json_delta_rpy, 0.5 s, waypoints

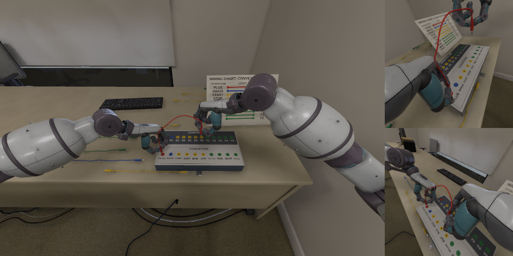R 614 -38 219, -21 31 -93, 83 56 0, 0, tips 25 44 133, 27 69 135, 8 56 79. L 617 144 95, -20 -28 -94, -75 66 -3, 0, tips 24 -44 133, 27 -69 136, 9 -56 78. Base. Head 0 45. Camera 226 0 625, 71 0 -71, 0 -100 0

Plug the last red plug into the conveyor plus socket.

{"right": {"position": {"x": -0.3, "y": -0.1, "z": -5.0}, "rotation": {"roll": 0.0, "pitch": -0.1, "yaw": -0.1}, "thumb": {"thumb_x": 3.3, "thumb_y": 18.1, "thumb_z": -9.3}, "index": {"index_x": 3.9, "index_y": -16.9, "index_z": -10.6}, "middle": {"middle_x": 0.0, "middle_y": 0.1, "middle_z": 0.0}}, "left": {"position": {"x": 0.9, "y": -0.9, "z": -2.8}, "rotation": {"roll": 0.1, "pitch": -0.1, "yaw": 0.0}, "thumb": {"thumb_x": 3.5, "thumb_y": -17.5, "thumb_z": -9.4}, "index": {"index_x": 3.6, "index_y": 17.4, "index_z": -10.9}, "middle": {"middle_x": 0.0, "middle_y": 0.0, "middle_z": -0.1}}, "base": {"forward": 0.1, "left": 0.0, "turn_left": 0.0}}
